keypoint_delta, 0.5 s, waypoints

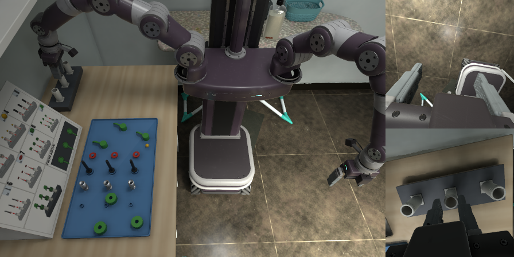R -557 728 813, -17 98 0, -2 0 100, 30. L 557 855 385, 0 100 0, -100 0 1, 94. Base. Camera 1633, 0 81 59, 100 -1 0

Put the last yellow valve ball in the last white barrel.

R549502463500500499500501499 L500500500499499500499500500 B500500500
